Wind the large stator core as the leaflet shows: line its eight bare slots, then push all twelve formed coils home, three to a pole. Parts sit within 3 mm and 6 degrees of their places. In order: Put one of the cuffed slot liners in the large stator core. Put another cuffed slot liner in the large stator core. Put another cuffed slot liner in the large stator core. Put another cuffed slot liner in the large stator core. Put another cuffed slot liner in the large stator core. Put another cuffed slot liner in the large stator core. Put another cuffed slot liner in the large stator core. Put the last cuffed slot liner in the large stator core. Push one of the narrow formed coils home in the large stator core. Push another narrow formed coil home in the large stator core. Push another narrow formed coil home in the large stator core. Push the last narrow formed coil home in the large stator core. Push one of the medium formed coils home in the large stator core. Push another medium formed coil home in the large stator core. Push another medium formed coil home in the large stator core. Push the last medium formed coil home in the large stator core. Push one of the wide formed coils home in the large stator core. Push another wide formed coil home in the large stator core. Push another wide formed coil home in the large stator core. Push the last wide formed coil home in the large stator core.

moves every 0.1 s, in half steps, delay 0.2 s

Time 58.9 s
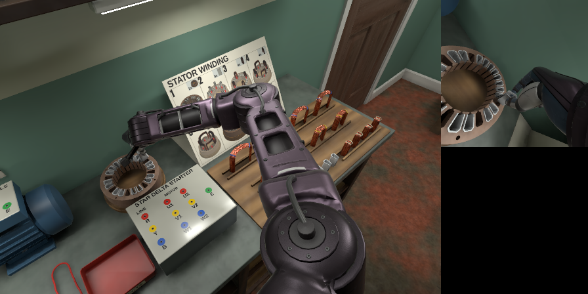C548 R435637376507598519425492566001t513529605i513549605m505537556r491535550l482534545e514579347

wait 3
Rt500507498
R504498498
hold
hold
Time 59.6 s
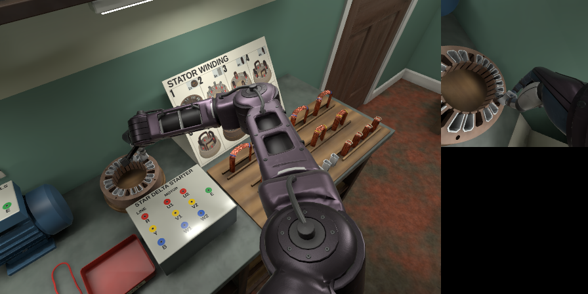C548 R435637376507598519425493566001t513529605i513549605m505537556r491535550l482534545e514579347

hold
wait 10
R501500498497498501500
R501504498491492499500
R502504501488486500500
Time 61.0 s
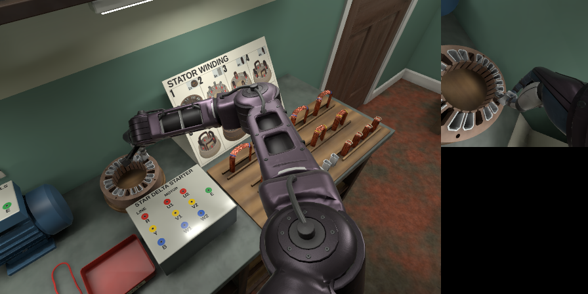C548 R435637376507598519425493565001t513529605i513549605m505537556r491535550l482534545e515579347

R500504500
R501504498
R499504497
R499502497
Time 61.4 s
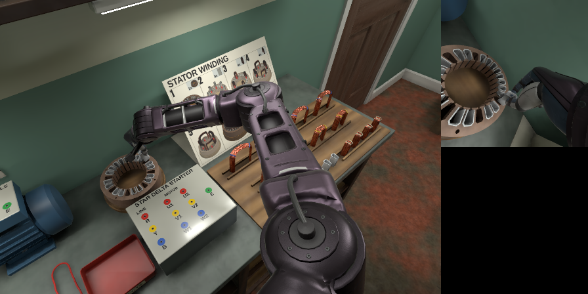C548 R435639376506599513421496561001t513529605i513549605m505537556r491535550l482534545e516578347

R499502497
R499502497
R499502497
R499502497
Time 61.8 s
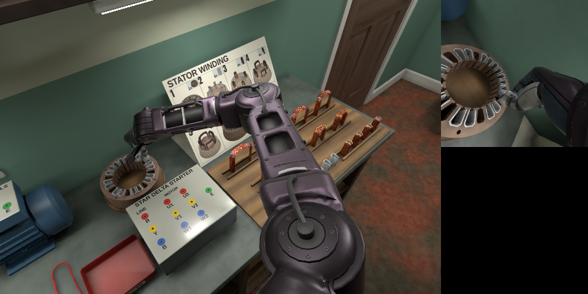C548 R435640376506599513421496561001t513529605i513549605m505537556r491535550l482534545e515579347

R499502495
hold
R497500493
R499502495
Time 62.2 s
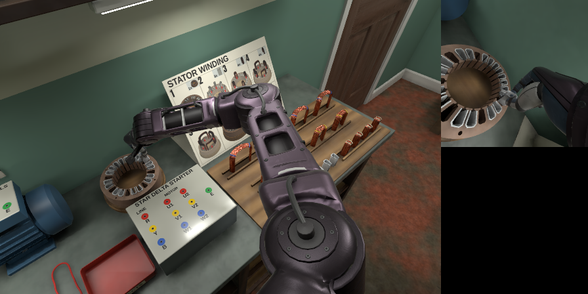C548 R435640376505599513421496561001t513529605i513549605m505537556r491535550l482534545e515579347

R499504497496500502500
R502504501491500507500
R504506505488500509500
R501500498501500498500
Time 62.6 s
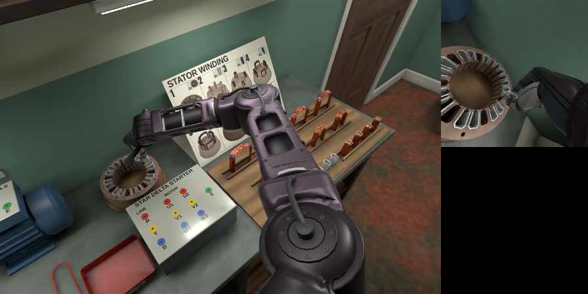C548 R434640375505599512421496561001t513529605i514549605m505537556r491535550l482534545e515580346

hold
R496498495
hold
hold
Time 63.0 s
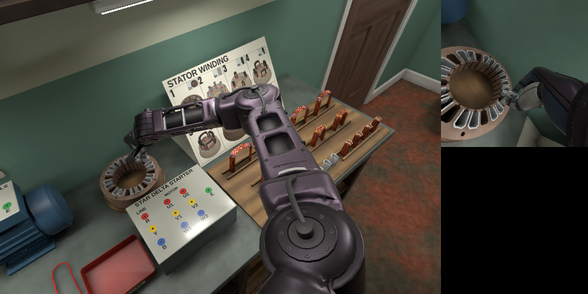C548 R435641375504599511421497561001t513529605i514549605m505537556r491535550l482534545e515580346

hold
hold
R499496497502502501500
R502494497502504501500
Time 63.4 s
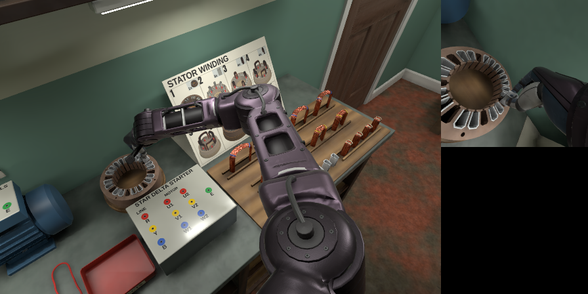C548 R434641375504599511421497561001t513529605i514549605m505537556r491535550l482534545e515580346

R502496497501504503500
R499498497499502502500
R498498496497500501500
R498498496496500502500
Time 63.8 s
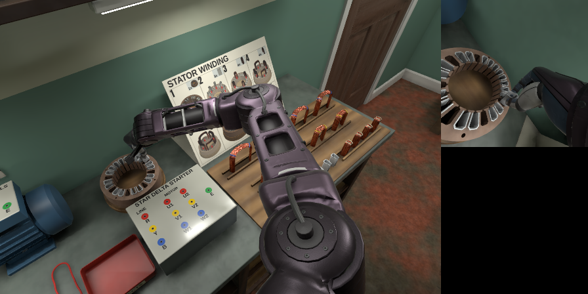C548 R435640375503599511422495563001t513529605i514549605m505537556r491535550l482534545e516580346

R500500496498500503500
R500500496497500505500
R501498498492500505500
R502498501490500505500
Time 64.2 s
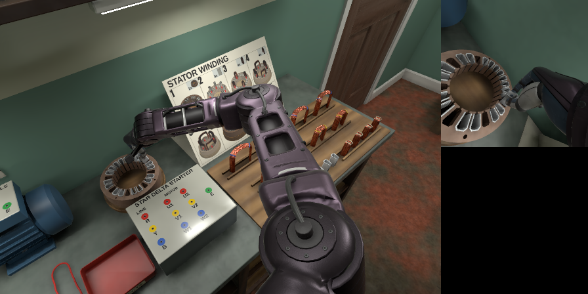C548 R434640375501600509422495563001t513529605i514549605m505537556r491535550l482534545e516580346

R503500502490500508500
R503502502489500510500
R505502503490500508500
R505502503491500507500
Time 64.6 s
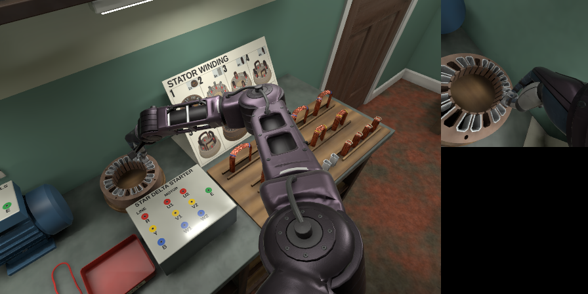C548 R434641375497600503422496563001t513529605i514549605m505537556r491535550l482534545e517580347

R503504502491500507500
R502506501490500508500
R503506502490500508500
R503506502491500507500
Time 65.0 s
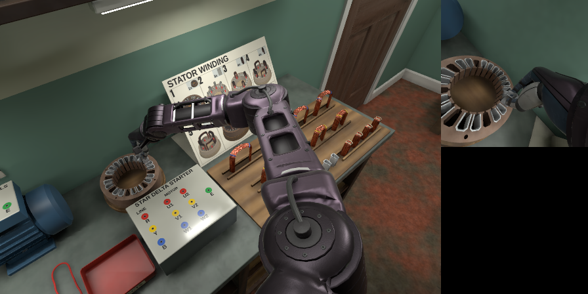C548 R435642376491599495423496563001t513529605i514549605m505537556r491535550l482534545e519580347

R503506499494500506500
R501508498
R501508498499500502500
R501506498
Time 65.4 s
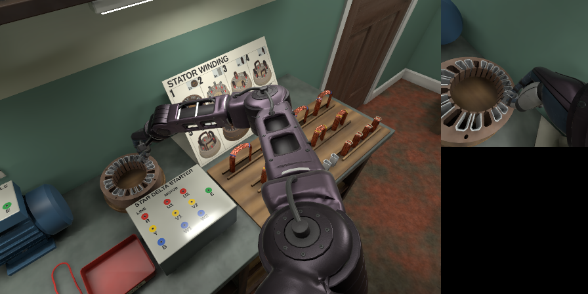C548 R435643376486599489423496563001t513529605i514549605m505537556r491535550l482534545e520580346

R501504498
R498506499
R498506499
R499506497
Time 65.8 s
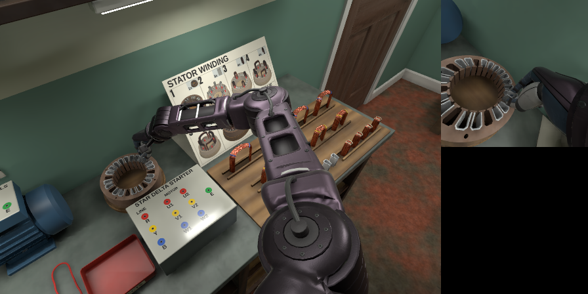C548 R436645376486598489423496563001t513529605i514549605m505537556r491535550l482534545e520581346

hold
hold
hold
Rt500504499i500497499
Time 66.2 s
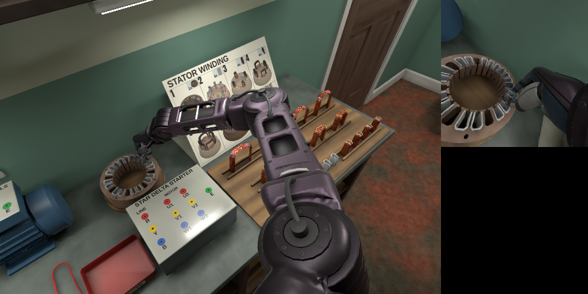C548 R435646376486598489423496563001t513529605i514548605m505537556r491535550l482534545e519582346

Rt500501500i500499500
Rt500498500i500502500
Rt500496500i500504500
Rt500492500i499509500m500500501r500500501l500500501
Ri499508500m500500502r500499502l500499502
Rt500496500r500498503l501499503
Ri500501500m500500502r500499503
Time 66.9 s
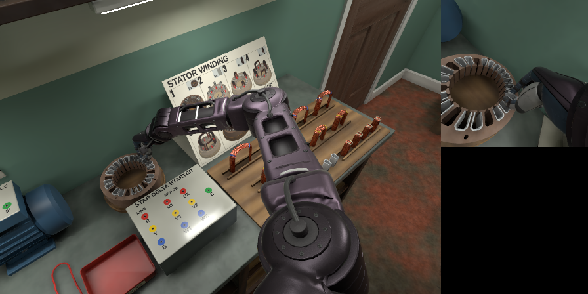C548 R435646376486598489423496563007t513525605i513553606m505537556r491535550l482534545e519582346

Rm500500502l501499502
hold
Rm500500502r500500501l500500502
Rm500500502r500500501l500500501
Rr500500501
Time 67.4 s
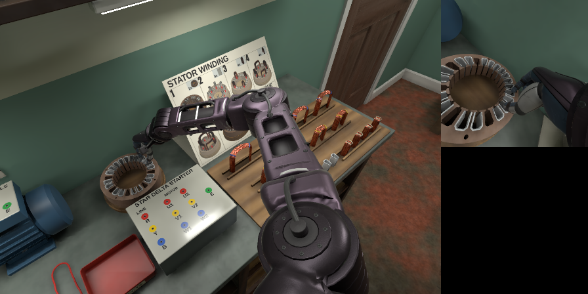C548 R435646376486598489423496563014t513521605i513558606m505536559r492533554l483532549e519582346

Rm500500502
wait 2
R501478498
R505456496
R525448485503494495500
R549452473508486491500
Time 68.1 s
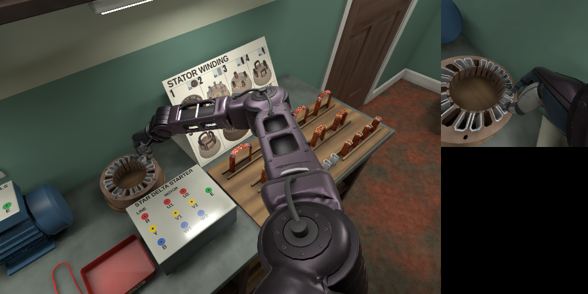C548 R435643376486598489423496563014t513521605i513558606m505536562r492533555l482532550e520581346

R566460465509482489500
R573464460510480487500
R577468458511480486500
R578472460510478487500
